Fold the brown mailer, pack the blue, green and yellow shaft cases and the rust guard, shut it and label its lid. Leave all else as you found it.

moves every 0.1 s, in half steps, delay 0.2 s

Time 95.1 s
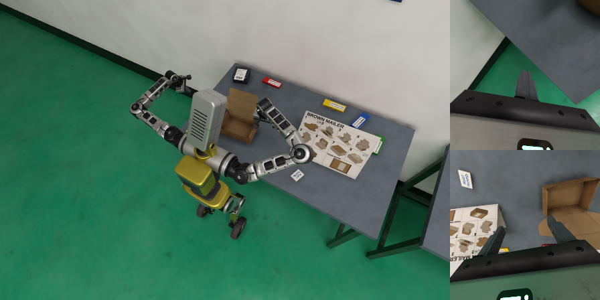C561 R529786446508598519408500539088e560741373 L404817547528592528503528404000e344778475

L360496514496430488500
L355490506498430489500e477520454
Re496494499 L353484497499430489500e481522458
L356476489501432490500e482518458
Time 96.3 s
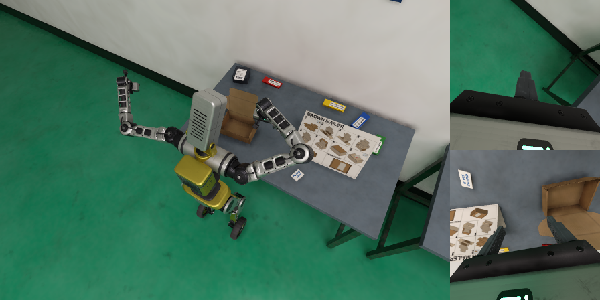C561 R529786446508598519408500539088e560740373 L313803541489586549599512501000e331786450

L391420434518446502500e496490492
L403418436518450502500e499488496
L417420440518456504500e500484500
L434426446517462506500e498482506
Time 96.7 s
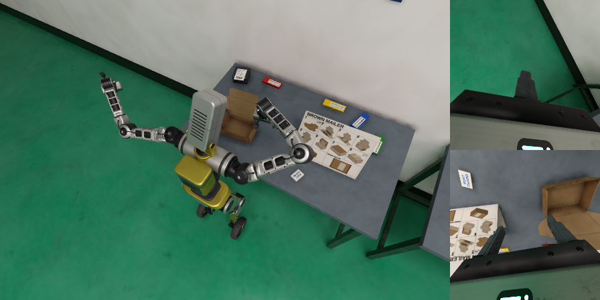C561 R529786446508598519408500539088e560740373 L291790530471581551592509538000e331785447

L448434455515470505500
L463446466511478504500
L474460477508484503500
L485478487505490504500e496488492
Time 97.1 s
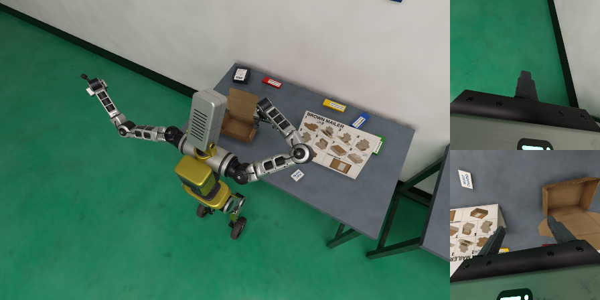C561 R529786446508598519408500539088e560740373 L273772516453573549574502568000e331782448

hold
hold
L501500503
hold
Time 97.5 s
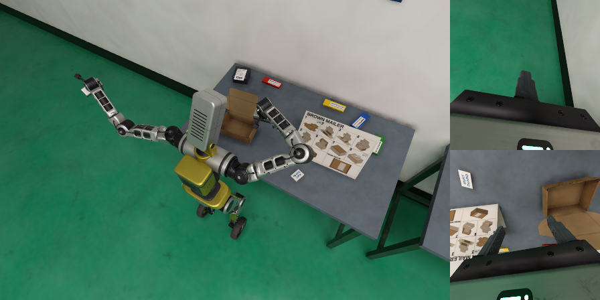C561 R529786446508598519408500539088e560740373 L269767513448571548568500574000e330779447

hold
hold
Le496492488
Le497480472
Le494474468
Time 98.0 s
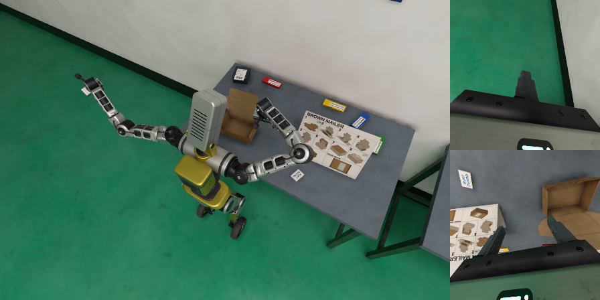C561 R529786446508598519408500539088e560740373 L269767513448571548568500573000e330779447

Le494468466
Le496466467
Le499464466
Le501466471
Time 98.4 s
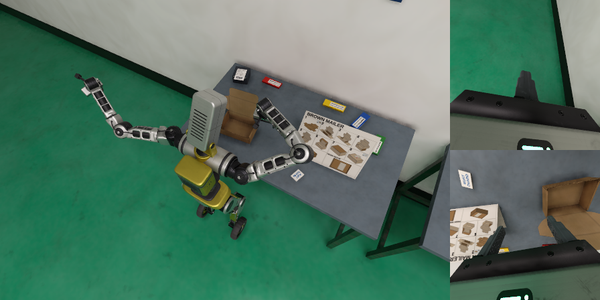C561 R529786446508598519408500539088e560740373 L269767513448571548568500574000e329774441

Le501468477
hold
hold
hold
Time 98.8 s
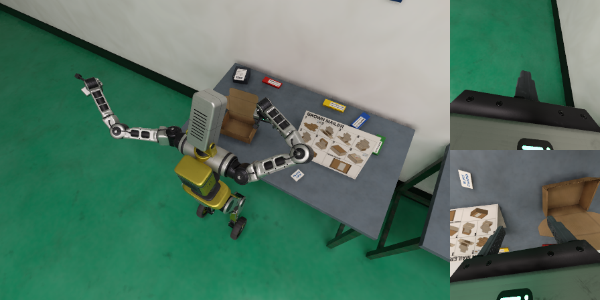C561 R529786446508598519408500539088e560740373 L269767513448571548568500574000e329767434

hold
hold
B500500496
B500500489
B500500481
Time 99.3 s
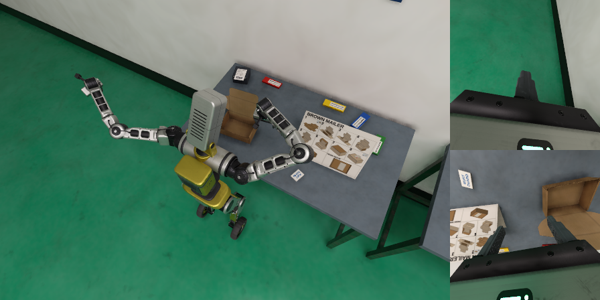C561 R529786446508598519408500539088e560740373 L269767513448571548568500573000e329766434

B500500473
L501500503 B500500465
B500500458
R503500499 B500500451
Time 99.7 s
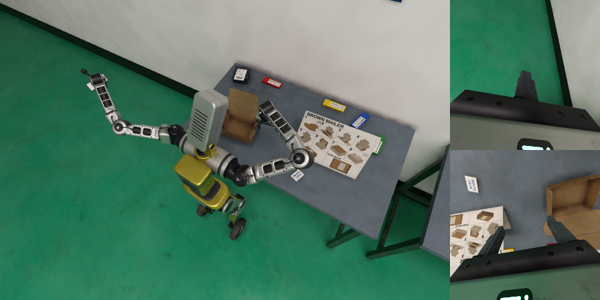C561 R532786440509598518411500545088e559740367 L278767524451571551573500569000e332766440

L502500501 B500500445
B500500439
B500500434
B500500429
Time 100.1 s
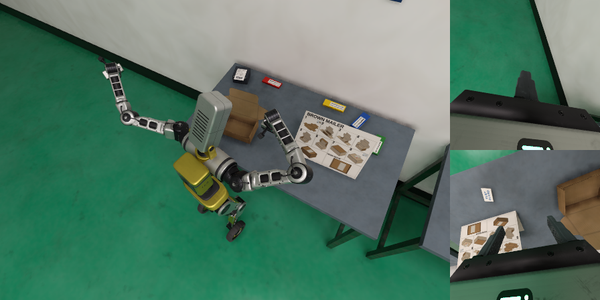C561 R539786426512598517419500558088e555740351 L301767548460571558582500557000e340766455

L502498501 B500500425
B500500422
L502500501500502500500 B500500420
B500500418
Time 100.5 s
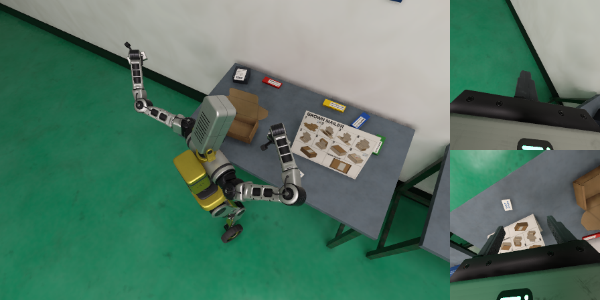C561 R545786404515598514433500574088e544740328 L339767575473571566593500538000e357766476

B500500416
B500500416
B500500417
B500500418
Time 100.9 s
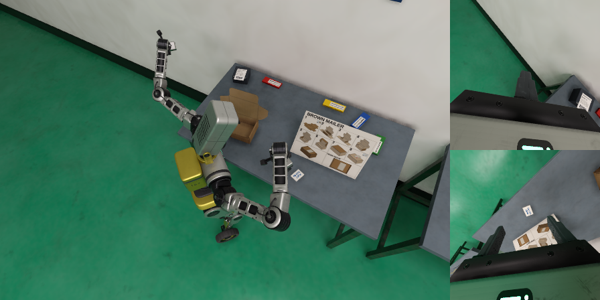C561 R545786378518598509454500589088e526740305 L388767595491571570599500513000e380766494

R498500499 B500500420
B500500423
B500500427
B500500431
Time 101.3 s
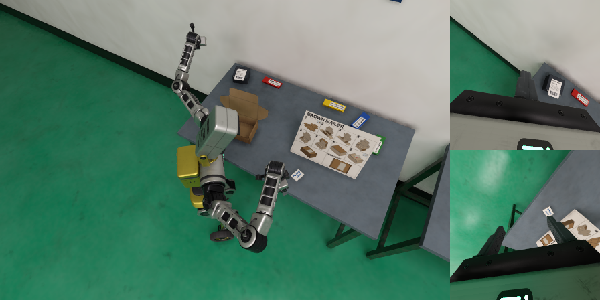C561 R540786354520598505477500597088e503740287 L440767602508571570599500488000e408766506

L497500501 B500500436
B500500441
B500500447
R502500501 B500500454
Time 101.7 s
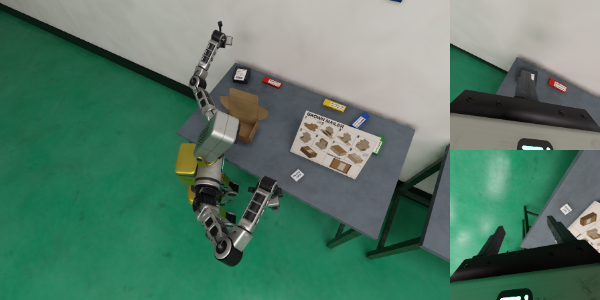C561 R530786335521598501497500600088e480740277 L483767599522571567595500469000e434766511

L498500499 B500500461
B500500468
L497500501 B500500476
R499500502 B500500484
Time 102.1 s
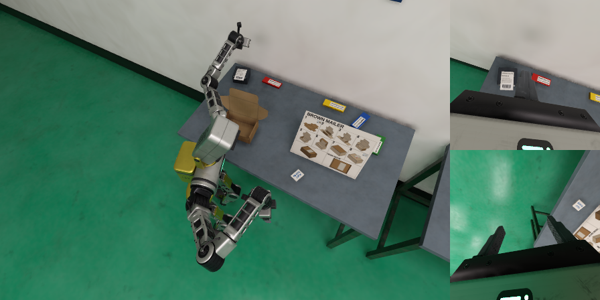C561 R523786324521598498510500599088e464740273 L510767591531571564590500456000e451766511

R501500503 L497500501500498500500 B500500492
hold
hold
hold
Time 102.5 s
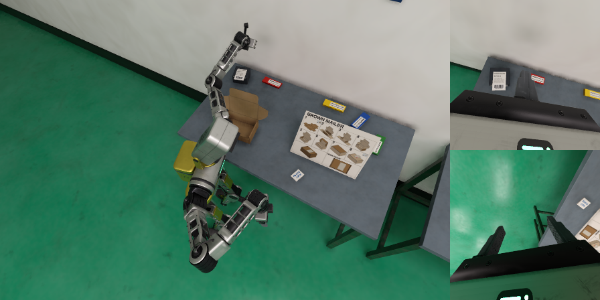C561 R520786321520598497514500599088e458740272 L518767589533571563588500453000e457766510

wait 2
B504500497
B513500491
B526500482
B539499473
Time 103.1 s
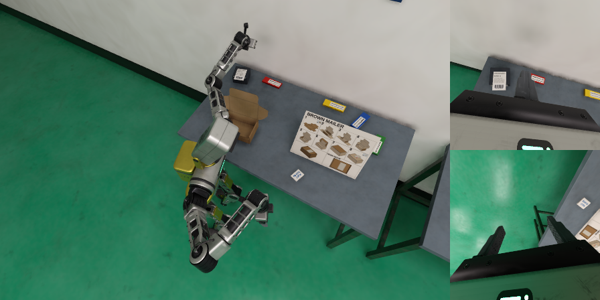C561 R520786320520598497515500599088e458740272 L519767589533571563588500453000e458766510

L509500497 B550498466
B557498461
B562498458
B564498456
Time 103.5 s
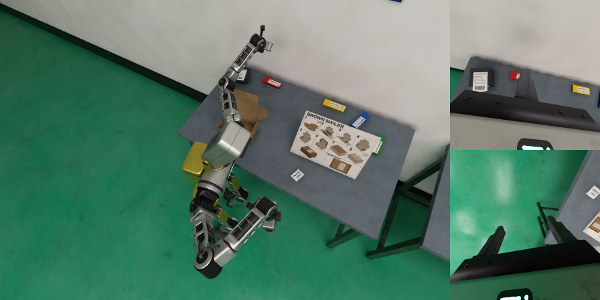C561 R529786310520598495522500598088e464740266 L548767577538571560585500447000e481766504

R499500497 L501500498 B563497456
B558497459
B551498464
B542499471
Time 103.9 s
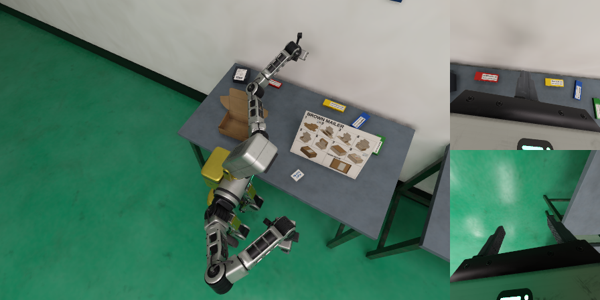C561 R544786289519598493534500594088e473740254 L598767552545571555577500436000e521766488

R499498504 B532499478
L497500503 B519500487
L492498504
hold
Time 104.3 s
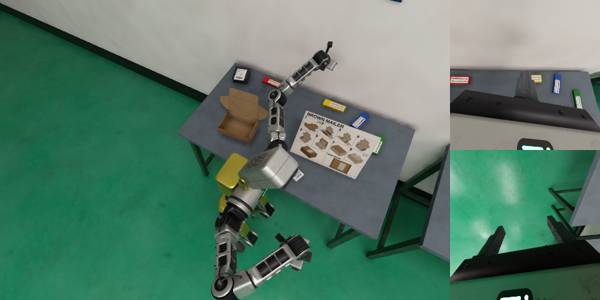C561 R552786273518598491543500590088e478740245 L630767530550571550571501429000e548766473

R499498504
hold
hold
hold
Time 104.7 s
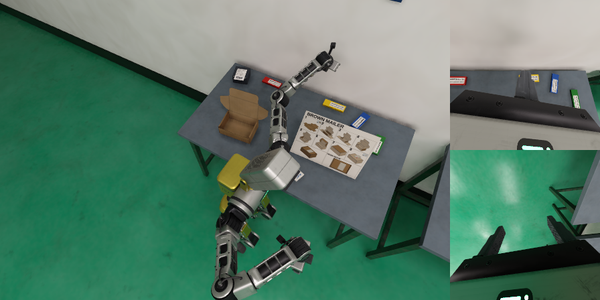C561 R552786273519598491543500590088e478740245 L631767529550571550570500429000e550766472

hold
R500502500 L500502500
R500510500e500510500 L500510500e500510500
R500524500e500524500 L500524500e500524500
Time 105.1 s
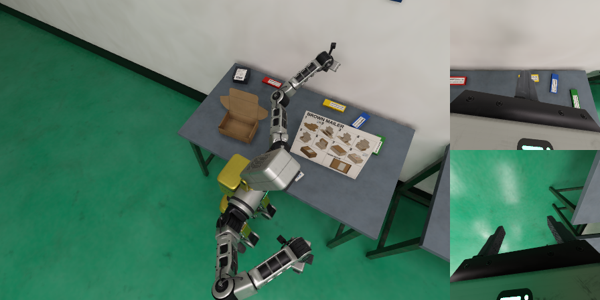C561 R552786272518598491543500590088e479740245 L631767529550571550570500429000e550766472

R500538500e500538500 L500538500e500538500
R500548500e501546498 L500548500e497546501
R500552500e501546498 L500550500e496548501
R500548500e501544498 L500548500e497544501
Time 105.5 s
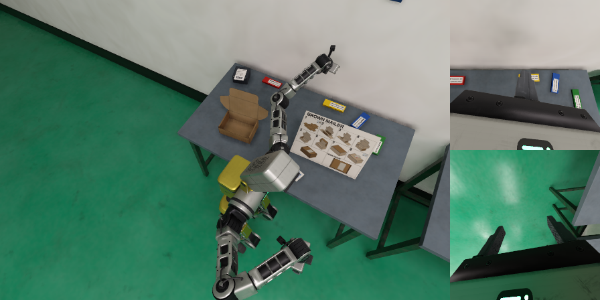C561 R553791272518598491543500590088e479744244 L632772528550571550570500429000e550771472

R500544500e500542500 L500544500e498542499
R500540500e499542502 L500540500e500540500
R500540500e499542502 L500540500e502542501
R500540500e500542500 L500542500e500544500
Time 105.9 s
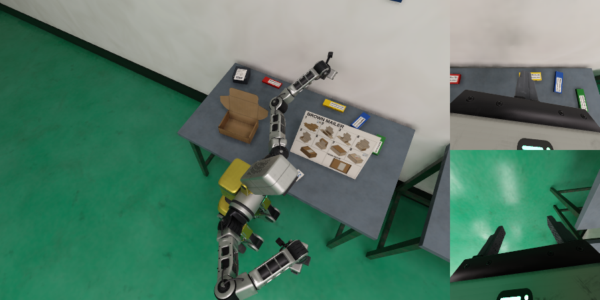C561 R553802272518598491543500590088e479754244 L632782528550571550570500429000e549781472

R500542500e500542500 L500544500e500542500
R500544500e500544500 L500544500e500542500
R500538500e499542502 L500536500e503540499
R500526500e499534502 L500524500e505532497
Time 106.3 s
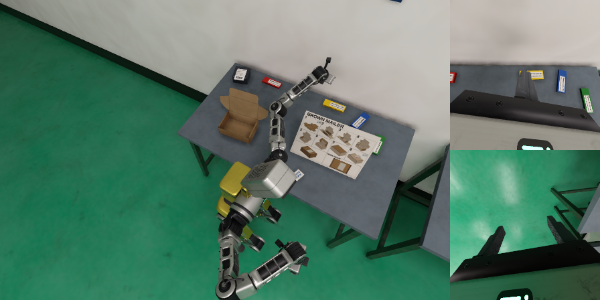C561 R553811272518598491544500590088e479763244 L632792528550571550570500429000e549790472

L500512500
hold
hold
hold
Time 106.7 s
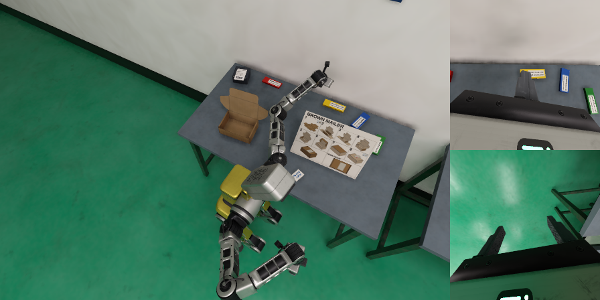C561 R553816272518598491543500590088e479770245 L631797528550571550570500429000e550797472

hold
L501520511496506499500
L505542523492516499500
L516570533487526496500
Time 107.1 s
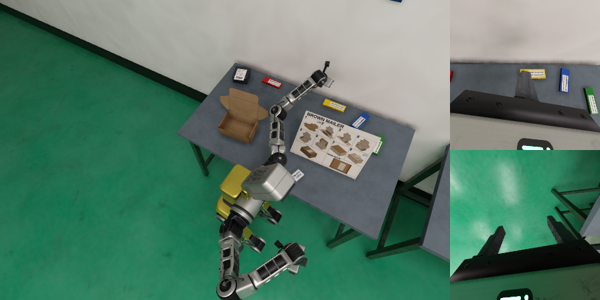C561 R553816272518598491543500590088e479770245 L632797529551571549570500428000e550796472

L526592536485534493500
L532604532492530491500
L533608522503522491500
L522606503514512490500e476580502
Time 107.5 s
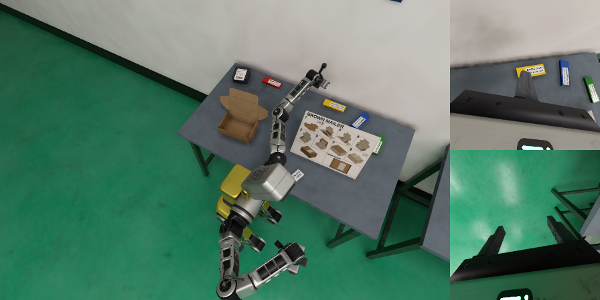C561 R553816272518598491543500590088e479770245 L635814536561572531554491416000e554802472

L511604487518504491500
L511596480517502493500
L513582485512500496500
L513560492507498498500
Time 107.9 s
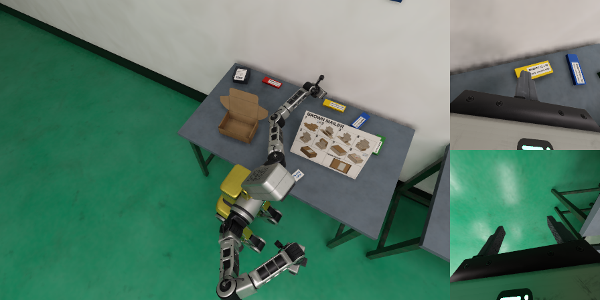C561 R553816272518598491543500590088e479770245 L640837536569565533547496412000e550818473

L509542499504498499500
L504522499
hold
L500500500
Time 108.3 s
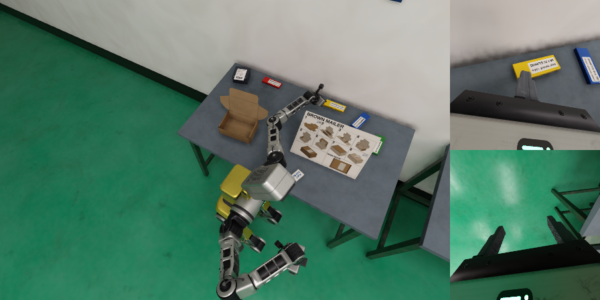C561 R553816272518598491544500590088e479770245 L643849534569562537548500412000e547824472

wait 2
L512514508
L524530517
L530540518
L526538517
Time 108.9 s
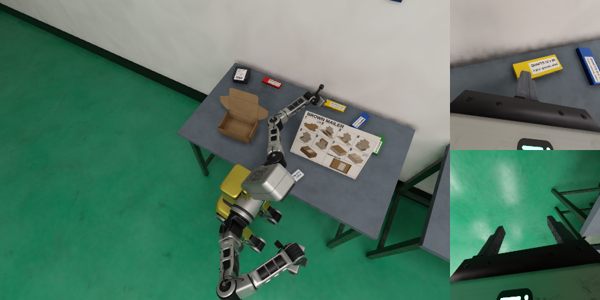C561 R553816272519598491543500590088e479770245 L644851536569562537547500412000e548825472

L513530511e528512492
L503522503e510514495
L500520500
L498518499
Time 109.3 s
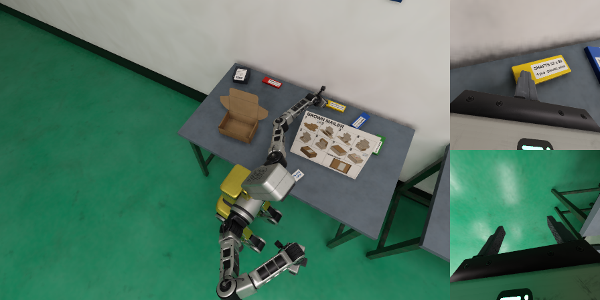C561 R553817272518598491543500590088e479770245 L649858538569562537547500412000e557826470

L490512499499504504500
L478510497495506509500
L466510495493508515500
L458512492492512518500
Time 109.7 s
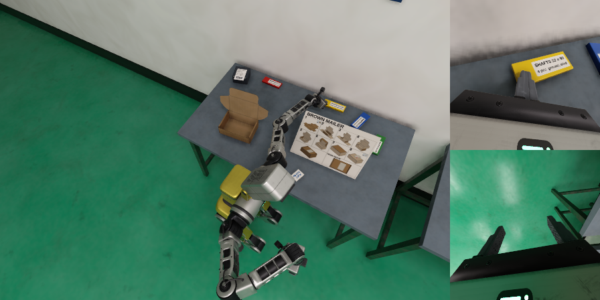C561 R553816272519598491544500590088e479770245 L648860538569562536546500411000e557828470

L453512490491514520500
L449512489490514522500
L448502485490516522500
L445498482492516525500
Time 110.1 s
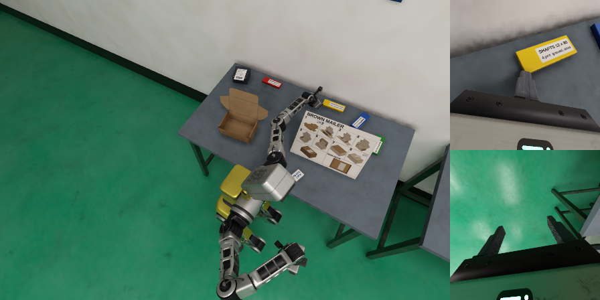C561 R553817272518598491543500590088e479770245 L639862536564573526538500407000e553826471

L442500483492518525500
L442502485492518525500
L440504484493518527500
L442502485495518528500e493486502
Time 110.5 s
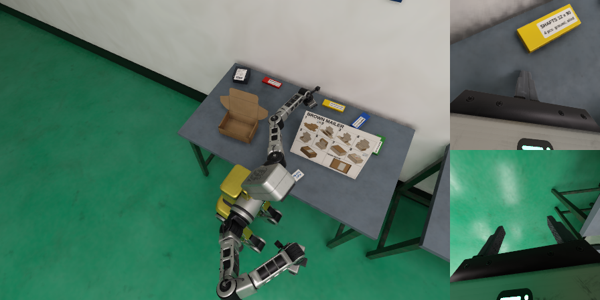C561 R553816272518598491543500590088e479770245 L627862532552584514526500403000e549822472

L442502485496518526500
L444504485496518526500
L448504485496516524500
L452502486497514522500
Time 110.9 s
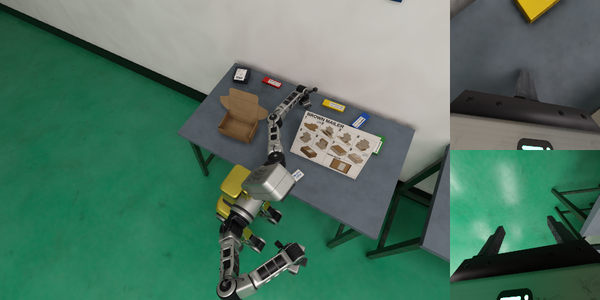C561 R553816272518598491543500590088e479770245 L614862529536593505513500401000e547818473

L456502487499514521500
L461502489500512519500
L469502492499510515500
L475502494498508512500
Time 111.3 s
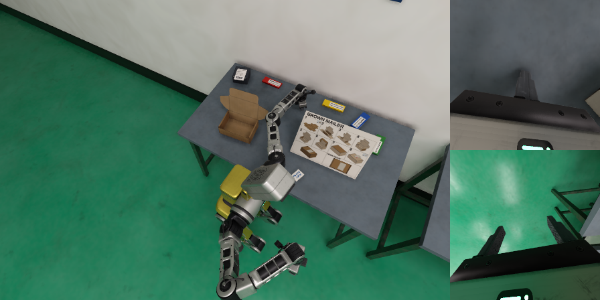C561 R553816272518598491543500590088e479770245 L604863526521598501502500400000e544815473

L487500496
L496500499
L500500500
hold
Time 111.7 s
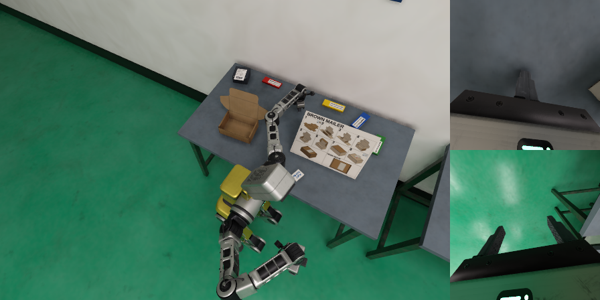C561 R553816272518598491543500590088e479770245 L600863525514599499497499400000e543814473

hold
L525482513507488485500
L551462525511478472500
L561454531513472467500
L563454534514472465500e501512498
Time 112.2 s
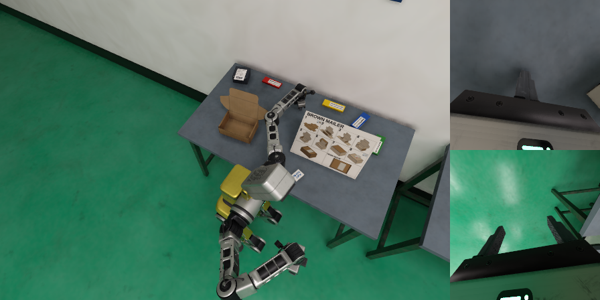C561 R553816272518598491543500590088e479770245 L603860527521598503503503400000e542814473

L563456534514472465500
L563460534514472465500
L564464536513472467500
L565466539513472467500
